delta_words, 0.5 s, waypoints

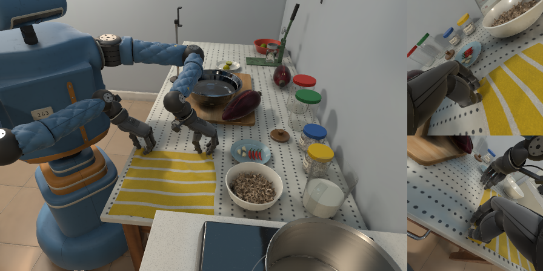R -207 630 743, 0 100 0, 99 0 -12, 16, tips 17 31 124, 25 63 125, 6 65 124, -14 62 121. L 20 630 728, -2 100 -1, -100 -2 -8, 15, tips 16 -31 124, 25 -62 125, 6 -63 125, -14 -63 121. Camera 647, 2 61 79, 100 -3 0

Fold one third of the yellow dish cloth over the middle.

R right 7 tipaway 0 close 16t500509500i498487500m500490501r501489500 L left 9 down 4 tipleft 1 close 15t500490500i499512500m500510500r500510500
